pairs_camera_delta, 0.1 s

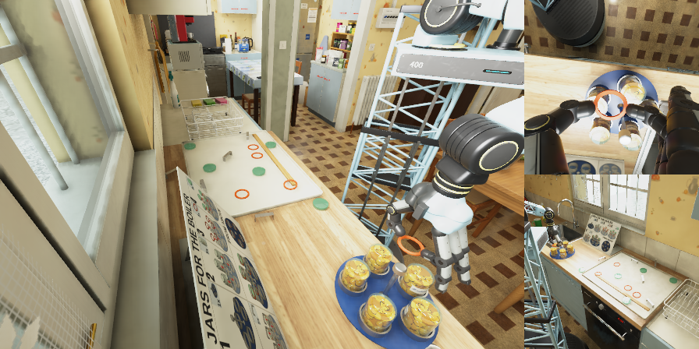R 362 170 565, -3 80 59, 42 55 -72, 47, tips 0 -38 160, 30 105 172, 0 33 160, -30 95 176. Camera 589, 2 -82 -57

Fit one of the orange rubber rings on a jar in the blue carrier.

position x=+16 y=+30 z=-21 rotation rx=-0.1 ry=-0.3 rz=-0.2 grip=-15 thumb thumb_x=+0 thumb_y=+4 thumb_z=-1 index index_x=+0 index_y=+3 index_z=-2 middle middle_x=+0 middle_y=-7 middle_z=-2 ring ring_x=+0 ring_y=+0 ring_z=+0
